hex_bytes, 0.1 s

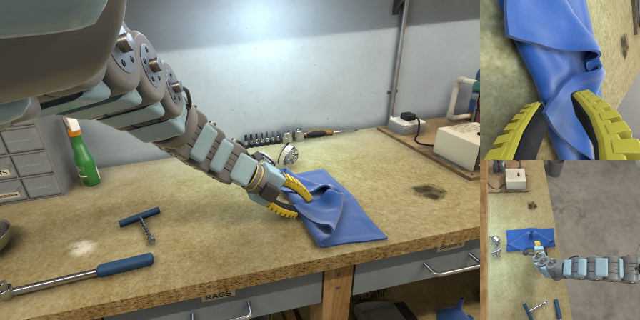R 111 417 600, 75 65 14, 64 -76 12, 30. Base. Camera 444, -4 43 90, 100 8 0

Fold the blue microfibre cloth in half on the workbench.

80380180A800800800AFA800800800
